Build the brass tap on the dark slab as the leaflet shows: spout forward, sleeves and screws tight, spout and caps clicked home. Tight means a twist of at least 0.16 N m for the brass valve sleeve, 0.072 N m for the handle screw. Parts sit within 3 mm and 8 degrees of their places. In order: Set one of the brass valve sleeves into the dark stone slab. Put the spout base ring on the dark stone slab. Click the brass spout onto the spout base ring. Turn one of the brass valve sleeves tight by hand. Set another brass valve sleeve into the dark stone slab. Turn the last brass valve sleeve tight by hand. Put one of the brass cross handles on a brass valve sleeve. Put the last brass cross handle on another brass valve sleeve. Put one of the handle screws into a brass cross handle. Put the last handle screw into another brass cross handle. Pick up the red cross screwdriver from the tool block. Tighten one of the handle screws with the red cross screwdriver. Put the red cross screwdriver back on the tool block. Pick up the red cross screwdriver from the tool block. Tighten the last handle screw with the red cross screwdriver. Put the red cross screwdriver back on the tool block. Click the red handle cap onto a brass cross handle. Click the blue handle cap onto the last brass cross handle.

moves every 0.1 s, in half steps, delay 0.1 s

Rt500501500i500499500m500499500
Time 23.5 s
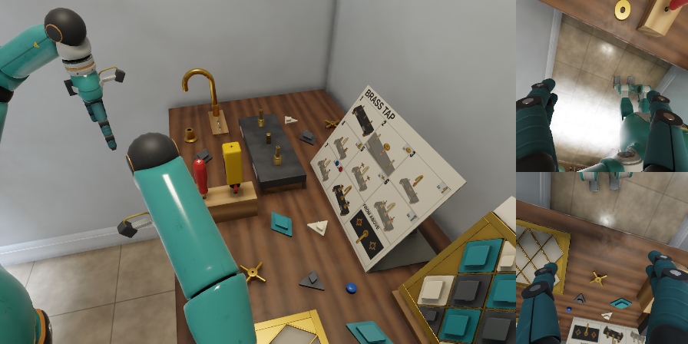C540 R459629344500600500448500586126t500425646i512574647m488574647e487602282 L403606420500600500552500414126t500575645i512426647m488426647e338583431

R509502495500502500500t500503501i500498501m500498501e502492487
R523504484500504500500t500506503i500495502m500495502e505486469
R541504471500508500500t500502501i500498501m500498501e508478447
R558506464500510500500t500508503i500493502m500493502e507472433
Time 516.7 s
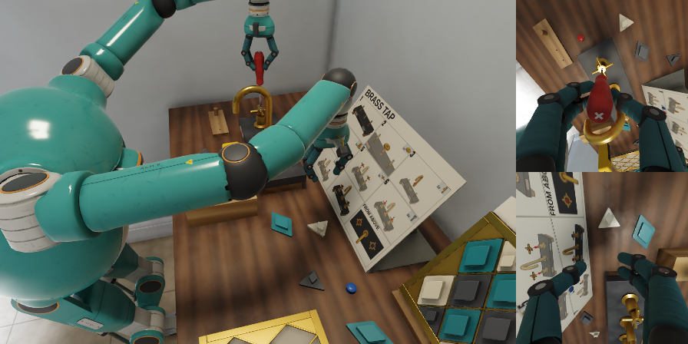C540 R539634407500600500402500478044t500469646i512530647m488530647e489585352 L499601498500600500588500453018t500517645i512482646m488484646e428558514

L500508500500606500500
L499508503500606500500
L499508503500606500500
L500508500498608501500e502506503
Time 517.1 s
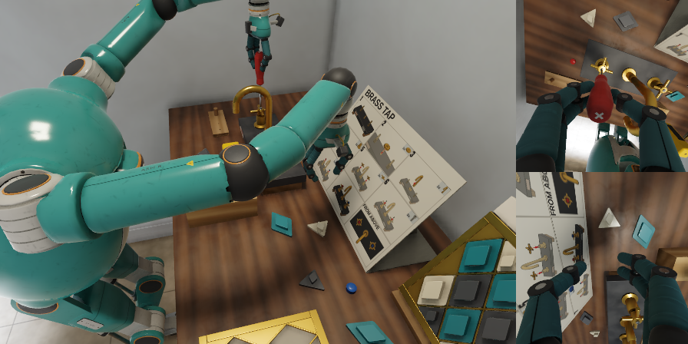C540 R538634407500600500402500478044t500469646i512530647m488530647e489585352 L499601498500600500529500404018t500517645i512482646m488484646e428560515

L500508500499608503500
L503508501500606500500
L501508502500604500500
L501508502498606501500
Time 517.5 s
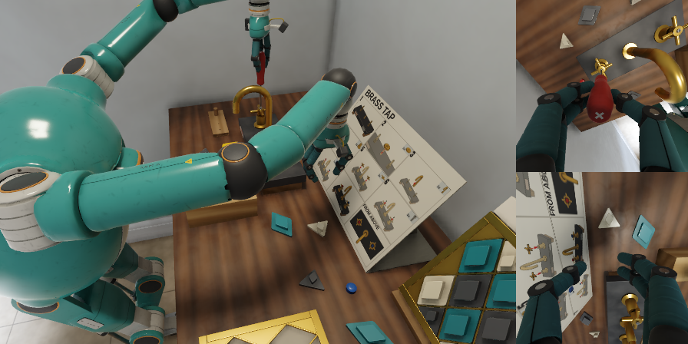C540 R538634407500600500402500478044t500469646i512530647m488530647e489585352 L499601498500600500451500413018t500517645i512482646m488484646e429561515

L500508500498606501500e501506502
L500508500498606501500
L499508503501602502500
L499508503501584502500
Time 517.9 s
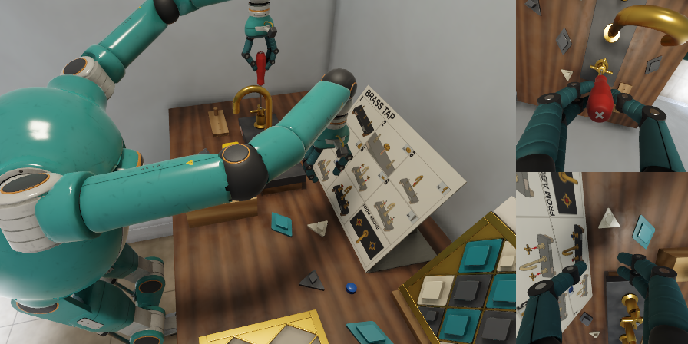C540 R538634407500600500402500478044t500469646i512530647m488530647e489585352 L499601498500600500404500473018t500518645i512482646m488484646e429563516

L501508502498560501500
L501508502498532501500
hold
L500508500501502502500
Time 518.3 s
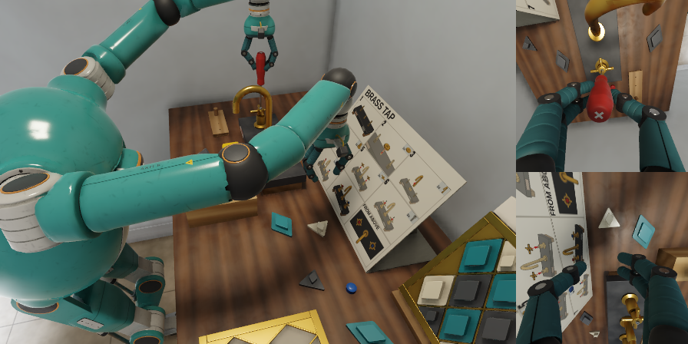C540 R539634407500600500402500478044t500469646i512530647m488530647e489585352 L499601498500600499400500501018t500517645i512482646m488484646e430563516

hold
hold
L499506503
L499502503
L499498503
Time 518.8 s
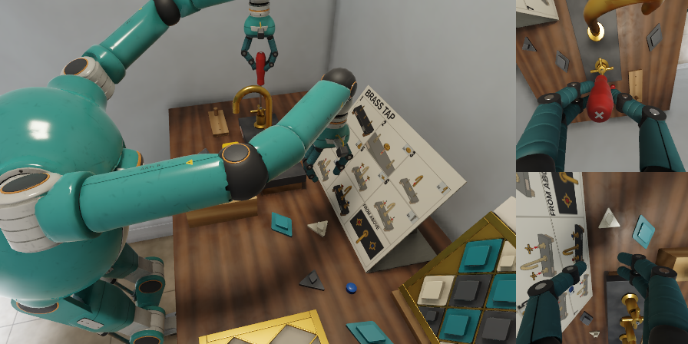C540 R539634407500600500402500478044t500469646i512530647m488530647e489585352 L499601498500600500400500501018t500518645i512482646m488484646e430563516

L500494500
L500490500
L500492500500496500500
L500496500500478500500
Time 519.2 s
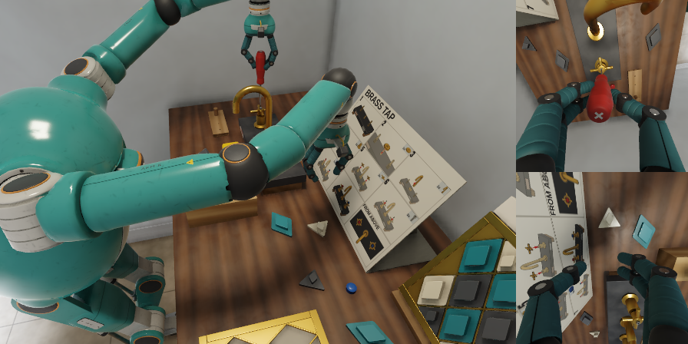C540 R539634407500600500402500478044t500469646i512530647m488530647e489585352 L499599498499600500400499500018t500518645i512482646m488484646e430563515

L500498500500456500500e496490498
L500500500500428500500
L500500500500406500500
L502500499500396500500
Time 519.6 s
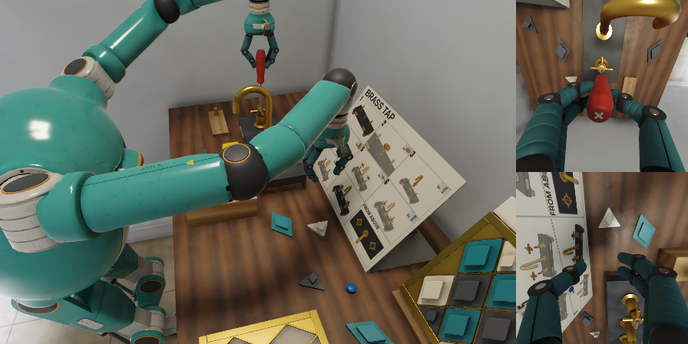C540 R539634407500600500402500478044t500469646i512530647m488530647e489585352 L499599498499600500408499460018t500518645i512482646m488484646e429561515

L503500501501396502500
L502500499501396502500e497488495
L502500499502394499500
L500500500502394499500
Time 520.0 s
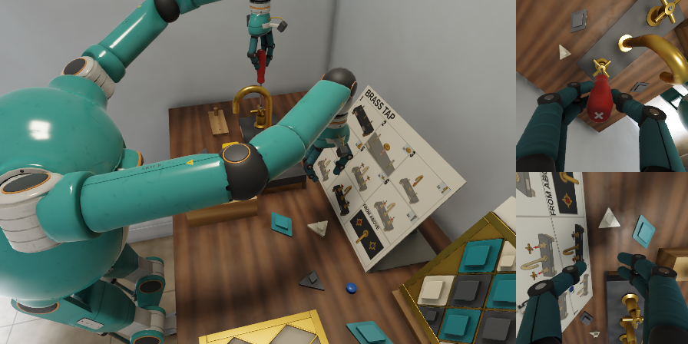C540 R539634407500600500402500478044t500469646i512530647m488530647e489585352 L499599498499600500464500407018t500518645i512482646m488484646e429559514

L501502502500396500500
L503500501500396500500
L501500502500394500500e498488497
L500500500500396500500
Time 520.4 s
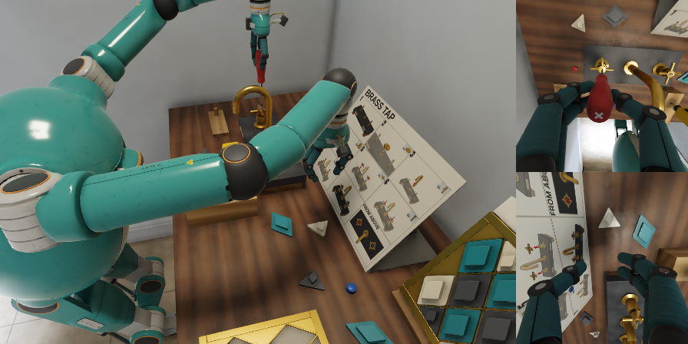C540 R539634407500600500402500478044t500469646i512530647m488530647e489585352 L500599498499600500541500409018t500518645i512482646m488484646e429558514

L500498500500396500500
L500502500501396502500
L502500499503394501500
L502500499502396499500e497488495
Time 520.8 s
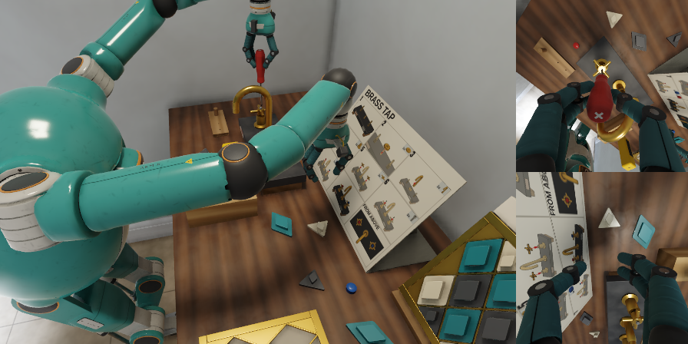C540 R539634408500600500402500478044t500469646i512530647m488530647e489585352 L500599498499600500594501466018t500518645i512482646m488484646e429557513

L500500500500396500500
L498500501500394500500
L501498502500394500500
L501500502500396500500e497488495
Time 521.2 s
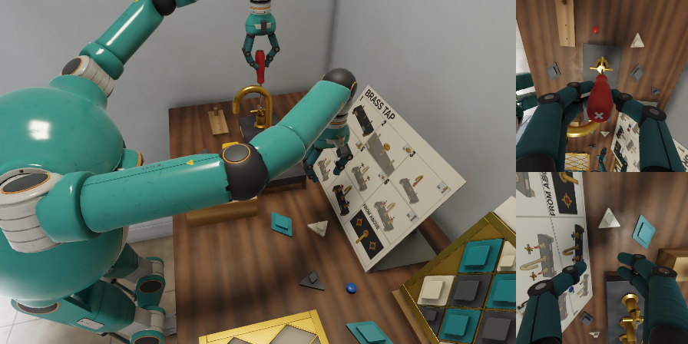C540 R539634407500600500402500478044t500469646i512530647m488530647e489585352 L500599498500600500590500543018t500518645i512482646m488484646e428555512

L500500500501396502500
L499500498501394502500
L499500498500394500500
L500500500500396500500
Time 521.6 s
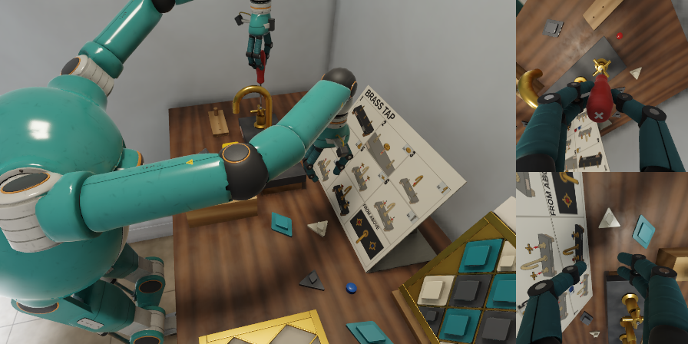C540 R539634407500600500402500478044t500469646i512530647m488530647e489585352 L500599498499600500533501595018t500518645i512482646m488484646e428553511

L500500500500396500500e496486493
L499500498502394499500
L499500498501398502500
L501500502501418502500
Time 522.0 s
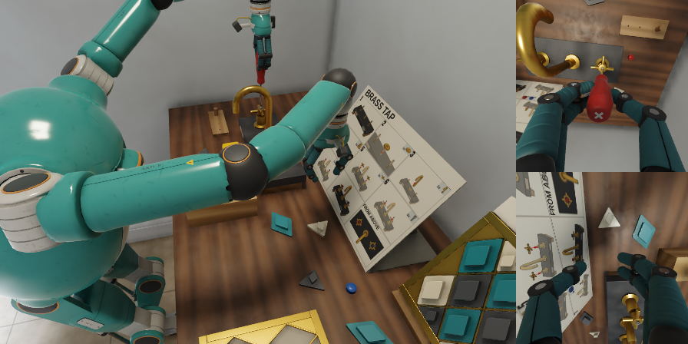C540 R539634407500600500402500478044t500469646i512530647m488530647e489585352 L500599498500600500456500590018t500518645i512482646m488484646e427550510

L503498501500442500500
L502498499500468500500
hold
L500500500500498500500
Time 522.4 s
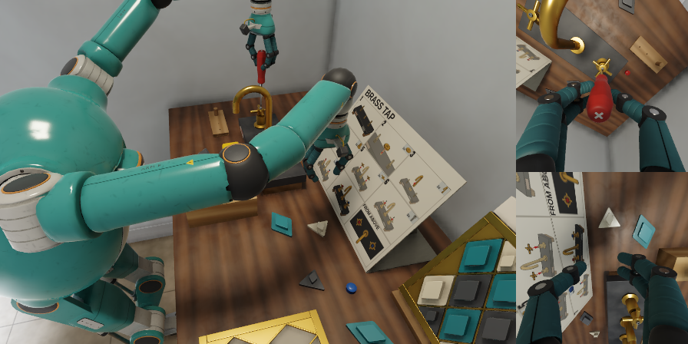C540 R539634407500600500402500478044t500469646i512530647m488530647e489585352 L500599498499600500427499568018t500518645i512482646m488484646e427550509

hold
hold
L497500499
hold
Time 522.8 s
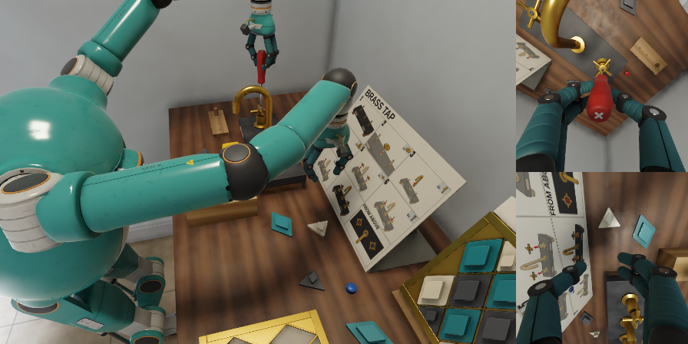C540 R539634407500600500402500478044t500469646i512530647m488530647e489585352 L500599498499600500426499567018t500518645i512482646m488484646e427550510

hold
L498498501
L498500501
hold
L500504500
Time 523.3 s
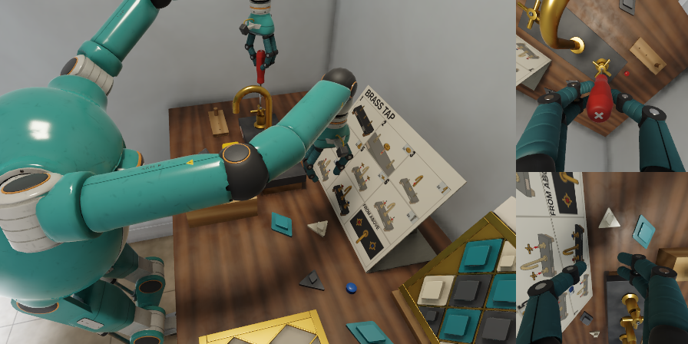C540 R539634407500600500402500478044t500469646i512530647m488530647e489585352 L499599498499600500426499568018t500518645i512482646m488484646e427550510

L500504500
L500506500
L500506500
L498506501
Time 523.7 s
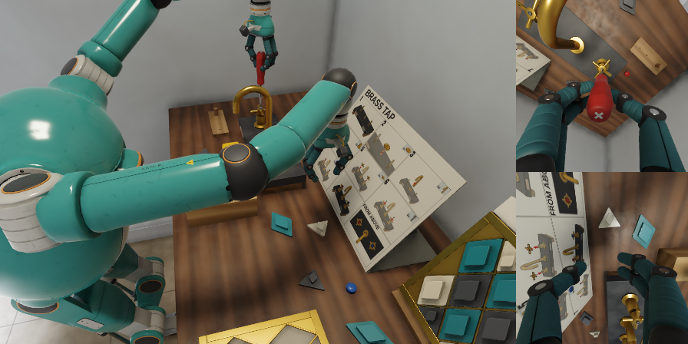C540 R539634407500600500402500478044t500469646i512530647m488530647e489585352 L499601498499600500426500568018t500518645i512482646m488484646e427550510

L497506499
L498508501
L500508500
hold
hold
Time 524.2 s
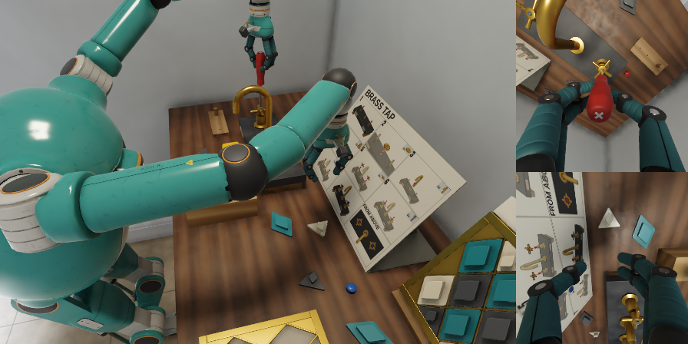C540 R538634407500600500402500478044t500469646i512530647m488530647e489585352 L499601498500600500426500568017t500517645i512482646m488484646e426550510

L499508503
hold
L499508503500504500500
L498508501500522500500
L498508501501544502500
L499508503501572502500e502504503
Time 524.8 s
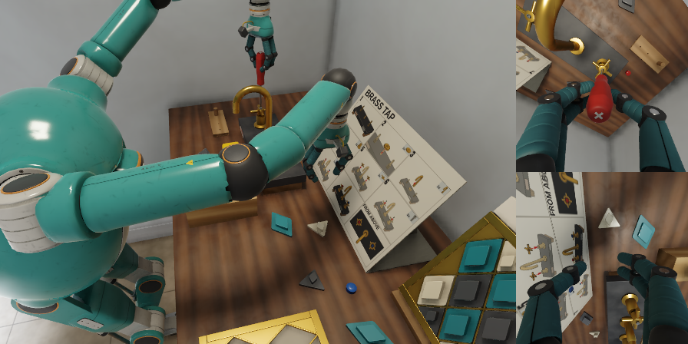C540 R538634407500600500402500478044t500469646i512530647m488530647e489585352 L499601498500600500435500576017t500517645i512482646m488484646e426551511

L499508503500594500500
L499508503498604501500
L499508503499606503500
L500508500500606500500
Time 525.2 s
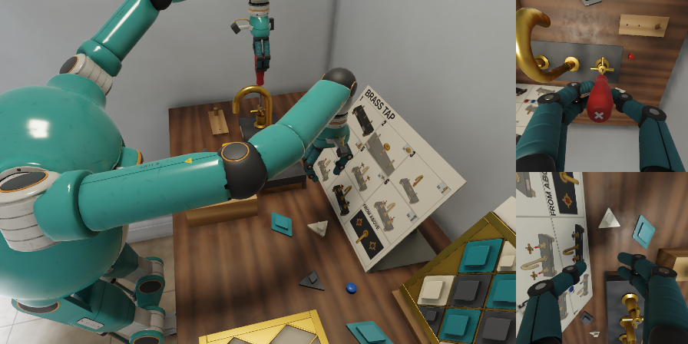C540 R538634407500600500402500478044t500469646i512530647m488530647e489585352 L499601498500600499498501600017t500517645i512482646m488484646e427553512

L500508500500606500500e500508504
L500508500500606500500
L500508500501606502500
L498508501501606502500
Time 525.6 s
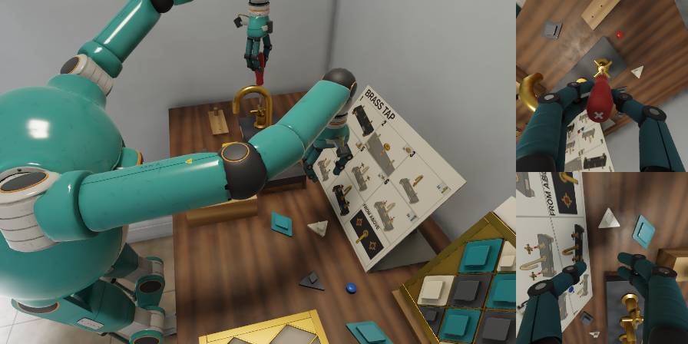C540 R538634407500600500402500478044t500469646i512530647m488530647e489585352 L499601498500600500570500571017t500517645i512482646m488484646e427555513

L498508501500606500500
L499508503500606500500e500508504
L501508502500604500500
L500508500498606501500
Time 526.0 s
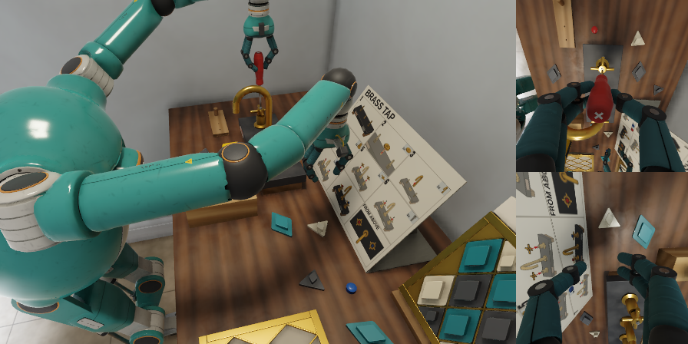C540 R538634407500600500402500478044t500469646i512530647m488530647e489585352 L499601498500600500600500501017t500517645i512482646m488484646e427557514

L499508503499608503500
L500508504501608502500e502510503
L501508502500608500500
L500510500500606500500
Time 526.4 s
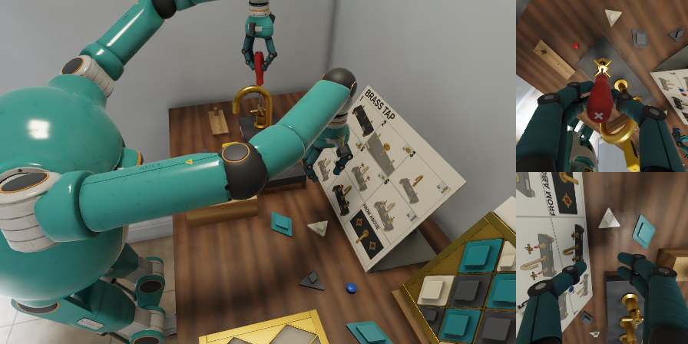C540 R539634407500600500402500478044t500469646i512530647m488530647e489585352 L499601498500600500570500429017t500517645i512482646m488484646e428559515

L498508501500604500500e499506503
L500508500498606501500
L501508502499606503500
L501508502500606500500
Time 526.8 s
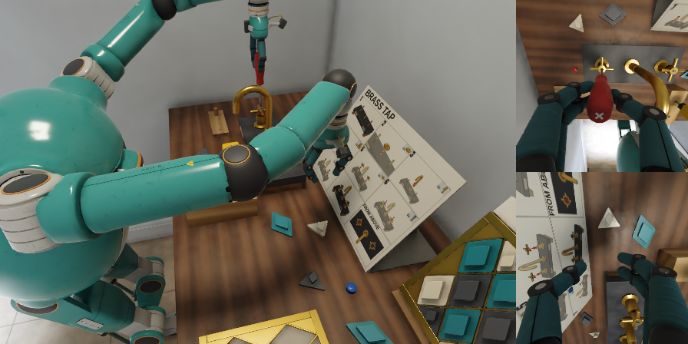C540 R538634407500600500402500478044t500469646i512530647m488530647e489585352 L499601498500600500499500400017t500518645i512482646m488484646e428560515

L500508500500606500500
L498508501499608503500e501506502
L501508502499606503500
L501508502498606501500
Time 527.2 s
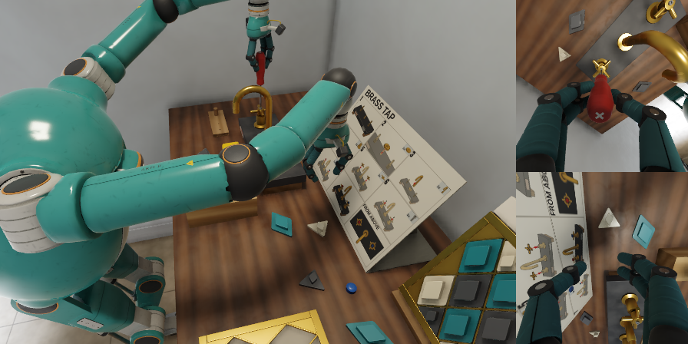C540 R538634407500600500402500478044t500469646i512530647m488530647e489585352 L499601498500600500428500431017t500518645i512482646m488484646e429562515

L500508500498602501500
L500508500500584500500
L500508500501560502500
L501508502501534502500e500500500
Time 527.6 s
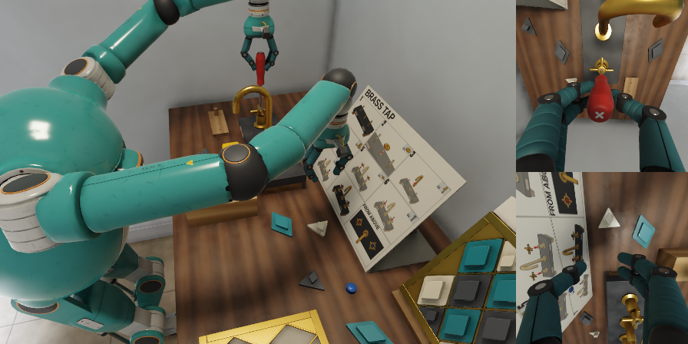C540 R538634407500600500402500478044t500469646i512530647m488530647e489585352 L499601498500600500400500491017t500518645i512482646m488484646e429563516

hold
hold
hold
L500506500
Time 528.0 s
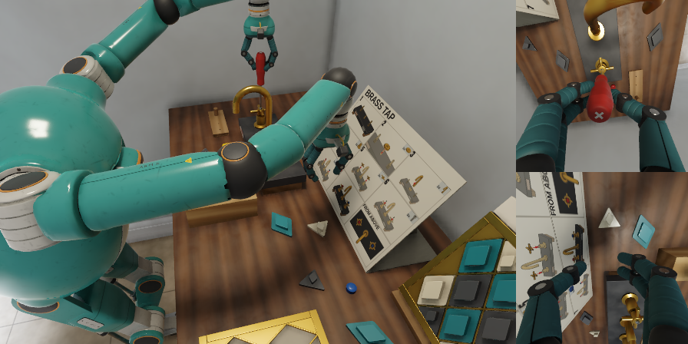C540 R538634407500600500402500478044t500469646i512530647m488530647e489585352 L499601498500600500400500501017t500518645i512482646m488484646e429563516

L501502502
L499498503
L498492501
L499490498
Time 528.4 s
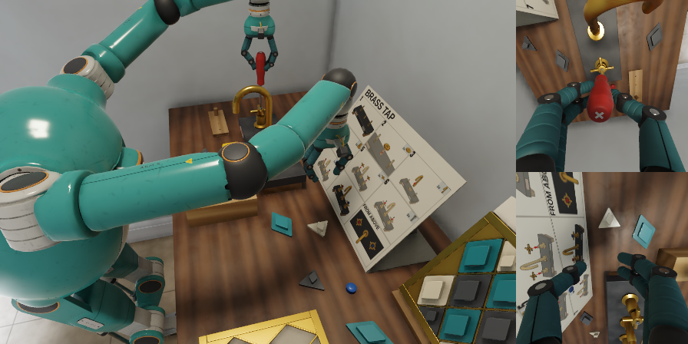C540 R539634407500600500402500478044t500469646i512530647m488530647e489585352 L499601498500600500400500501017t500518645i512482646m488484646e429563516

L501492497500496500500
L500496500500478500500
L500498500500456500500
L501500502500428500500
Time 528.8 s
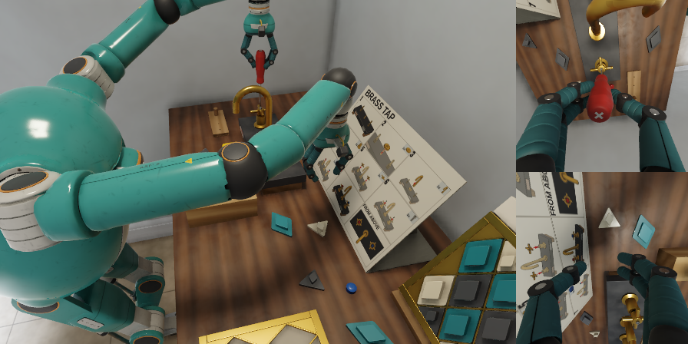C540 R539634407500600500402500478044t500469646i512530647m488530647e489585352 L499599498499600500401500489017t500518645i512482646m488484646e430562515

L501500502500406500500
L500500500500398500500e496490498
L500500500500394500500
L500500500500396500500
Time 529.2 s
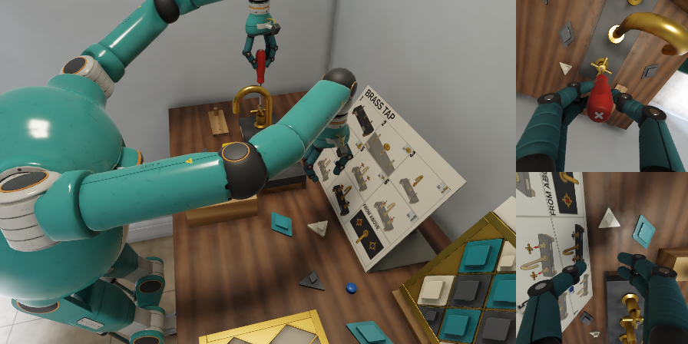C540 R539634407500600500402500478044t500469646i512530647m488530647e489585352 L499599498499600500431499428017t500518645i512482646m488484646e429561515

L501500502500396500500
L501502502500394500500e498488497
L502500499501396502500
L502498499501394502500
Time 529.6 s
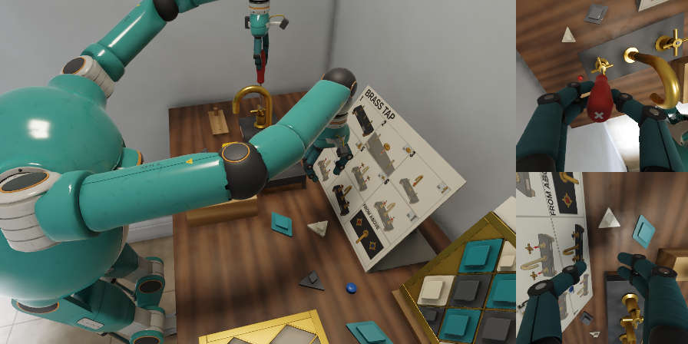C540 R539634408500600500402500478044t500469646i512530647m488530647e489585352 L499599498499600500503500400017t500518645i512482646m488484646e429559514

L500502500502396499500
L500500500502396499500
L500498500500396500500e497488495
L502500499500394500500
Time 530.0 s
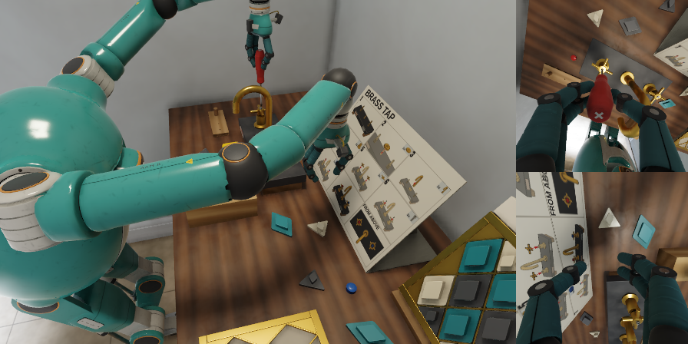C540 R539634408500600500402500478044t500469646i512530647m488530647e489585352 L499599498500600500573500432017t500518645i512482646m488484646e428557514

L500500500501394502500
L500498500500396500500
L500500500500396500500
L500500500501396502500e497486495
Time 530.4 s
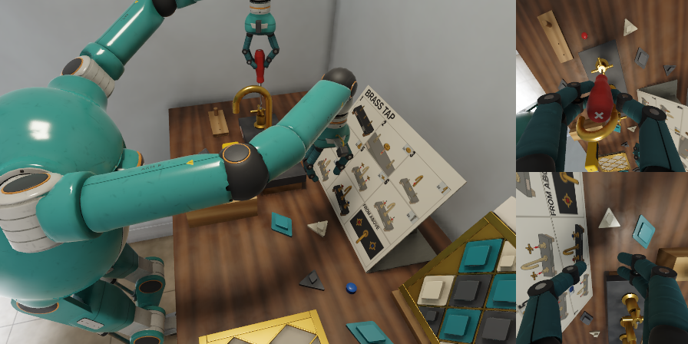C540 R539634407500600500402500478044t500469646i512530647m488530647e489585352 L499599498500600500600500504017t500518645i512482646m488484646e428556513

L500500500501394502500
L499500498502396499500
L498506501501396502500
L500498500500394500500
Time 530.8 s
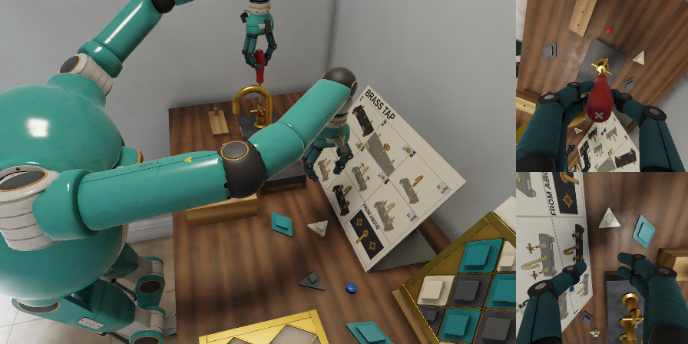C540 R539634407500600500402500478044t500469646i512530647m488530647e489585353 L499600498499600500567501574017t500518645i512482646m488484646e427554512

L502498499502396499500e496486493
L500500500502396499500
L499498498500394500500
L500498500500396500500
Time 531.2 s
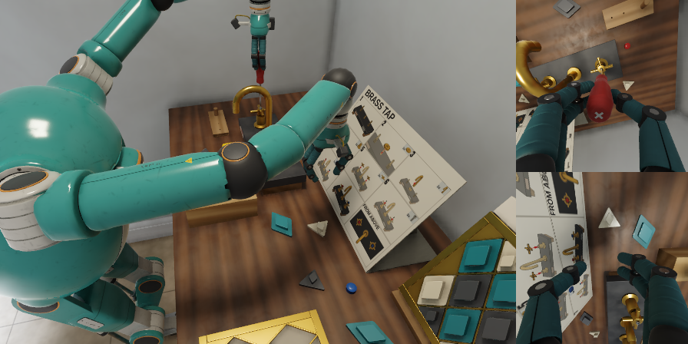C540 R539634407500600500402500478044t500469646i512530647m488530647e489585352 L499599498500600500494500600017t500518645i512482646m488484646e427551511

L500500500500400500500e499488491
L500500500500418500500
L500500500500440500500
L502496499500466500500
